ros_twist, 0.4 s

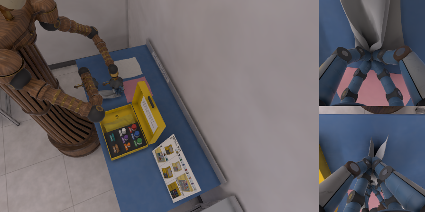R 321 66 947, 7 4 -100, 30 95 6, 6, tips 0 -10 183, 9 1 183, 0 15 181, -11 0 184. L 510 166 848, 12 -13 -98, -94 29 -16, 8, tips 0 16 177, 15 0 177, -1 -12 176, -11 0 175. Base. Camera 793 -830 2392, 6 50 -86, 99 7 11

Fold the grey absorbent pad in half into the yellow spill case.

right_twist: {linear: {x: 0.006, y: 0.003, z: -0.002}, angular: {x: 0.00, y: 0.00, z: 0.00}}
right_gripper: {position: 0.000}
right_thumb: {thumb_x: 0.000, thumb_y: 0.000, thumb_z: 0.000}
right_index: {index_x: 0.000, index_y: 0.000, index_z: 0.000}
right_middle: {middle_x: 0.000, middle_y: 0.000, middle_z: 0.000}
right_ring: {ring_x: 0.000, ring_y: 0.000, ring_z: 0.000}
left_twist: {linear: {x: 0.000, y: -0.003, z: -0.014}, angular: {x: 0.34, y: 0.17, z: 0.01}}
left_gripper: {position: 0.000}
left_thumb: {thumb_x: 0.000, thumb_y: 0.000, thumb_z: 0.000}
left_index: {index_x: 0.000, index_y: 0.000, index_z: 0.000}
left_middle: {middle_x: 0.000, middle_y: 0.000, middle_z: 0.000}
left_ring: {ring_x: 0.000, ring_y: 0.000, ring_z: 0.000}
cmd_vel: {linear: {x: 0.000, y: 0.000}, angular: {z: 0.000}}
